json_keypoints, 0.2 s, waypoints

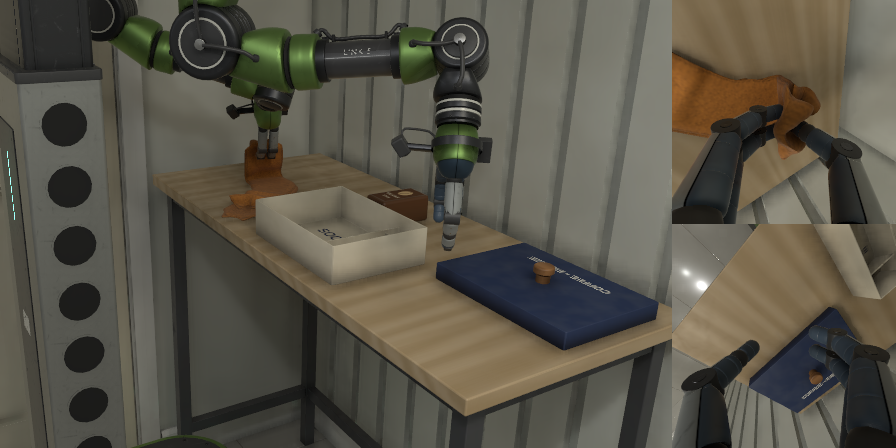R 305 -475 137, 10 14 -98, 60 78 17, 55, tips 0 -36 146, 12 35 146, -12 36 146. L 371 210 77, 15 43 -89, 29 84 45, 1, tips 0 10 143, 12 -8 145, -12 -8 145. Base. Camera -376 -1239 497, 51 79 -34, 85 -53 3
{"right": {"points": [292.0, -491.9, 255.1, 282.1, -504.3, 130.4, 327.1, -446.2, 143.4], "thumb": [0.0, -36.4, 145.7], "index": [11.5, 35.3, 146.4], "middle": [-11.5, 35.6, 146.4]}, "left": {"points": [353.1, 158.5, 184.0, 374.4, 218.5, 81.7, 368.4, 201.1, 72.4], "thumb": [0.0, 9.9, 143.1], "index": [11.5, -7.8, 145.3], "middle": [-11.5, -7.8, 145.0]}, "base": [0.0, 0.0, 0.000]}

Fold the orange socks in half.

{"right": {"points": [292.0, -491.9, 255.0, 282.0, -504.2, 130.3, 327.0, -446.1, 143.3], "thumb": [0.0, -36.4, 145.6], "index": [11.5, 35.6, 146.2], "middle": [-11.5, 35.6, 146.3]}, "left": {"points": [341.3, 137.3, 166.6, 368.0, 202.6, 69.0, 361.6, 186.7, 58.7], "thumb": [0.0, 8.3, 142.4], "index": [11.5, -4.9, 144.2], "middle": [-11.5, -6.2, 144.5]}, "base": [0.0, 0.2, 0.000]}
